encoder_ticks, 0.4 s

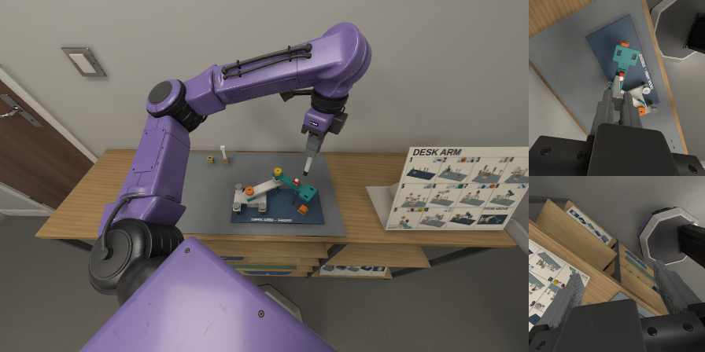R joints 160 73 46 116 68 131 -93, 391 -336 302, 0 0 -100, -99 10 0, 94. L joints 109 38 97 99 -21 -135 23, 465 125 301, 0 1 -100, -100 4 0, 13. Torso joints 709. Base. Head 34 52. Camera 113 41 618, 52 35 -78, 56 -83 0
3870,2879,2570,3373,2823,3543,993,94,3288,2476,3155,3170,1805,511,2309,13,709,0,0,2048,2432,2636

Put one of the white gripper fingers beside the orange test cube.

3871,2881,2570,3374,2823,3543,993,94,3222,2432,3164,3184,1707,577,2274,0,709,0,0,2048,2432,2635
